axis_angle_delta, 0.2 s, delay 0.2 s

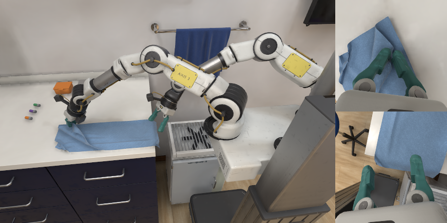R 178 407 972, -25 51 -82, 90 44 0, 62. L 257 773 939, 18 48 -86, 76 -62 -19, 2. Camera -406 436 1523, 76 -10 -64, -12 -99 1

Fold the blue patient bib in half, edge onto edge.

right position: 0.0 0.0 0.0; rotation: -0.63 -0.49 0.60 0.1
left position: 0.7 -1.2 -1.1; rotation: -0.39 -0.19 0.90 0.1; gripper: 0.9
